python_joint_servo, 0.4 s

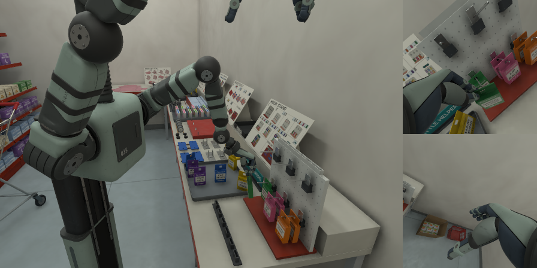R joints 154 -2 -1 24 29 -93 -27, 527 -213 1554, 0 0 -100, 100 0 0, 81, tips 13 -10 103, 18 89 104, 3 89 105, -11 90 102. L joints 126 -2 -24 123 -22 39 17, 496 292 989, 19 -18 -97, -91 -41 -10, 0, tips 12 -32 105, 20 -41 105, 6 -45 105, -8 -35 49. Torso joints 840. Base. Camera 545 -596 1523, -26 89 -38, 96 28 0
right.servo_j([2.690, -0.042, -0.010, 0.421, 0.498, -1.629, -0.464])
right.gripper.move(0.081)
right.move_thumb(0.013, -0.010, 0.103)
right.move_index(0.018, 0.089, 0.104)
right.move_middle(0.003, 0.089, 0.105)
right.move_ring(-0.011, 0.090, 0.102)
left.servo_j([2.195, -0.042, -0.412, 2.139, -0.392, 0.684, 0.298])
left.gripper.move(0.000)
left.move_thumb(0.012, -0.032, 0.105)
left.move_index(0.020, -0.041, 0.105)
left.move_middle(0.006, -0.045, 0.105)
left.move_ring(-0.008, -0.035, 0.049)
torso.move(0.840)
base.move(0.000, 0.000, 0.000)

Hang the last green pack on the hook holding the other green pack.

right.servo_j([2.695, -0.042, -0.009, 0.427, 0.502, -1.628, -0.468])
left.servo_j([2.095, -0.032, -0.373, 2.038, -0.300, 0.696, 0.406])
left.move_thumb(0.015, -0.040, 0.103)
left.move_index(0.020, -0.041, 0.104)
left.move_middle(0.005, -0.042, 0.103)
